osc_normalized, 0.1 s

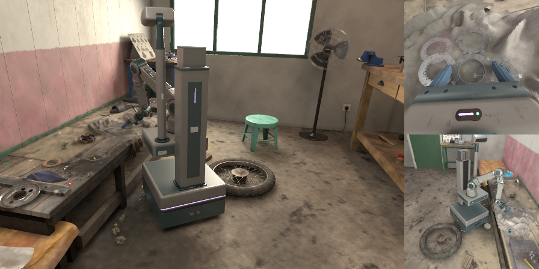R 545 247 19, 59 52 -62, 67 -74 1, 96. Base. Camera -1602 586 750, 85 -39 -35, -40 -91 3

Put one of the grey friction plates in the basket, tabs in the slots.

[-0.009, 0.018, 0.078, 0.000, 0.000, 0.014, -0.56, 0.000, 0.000, 0.000]
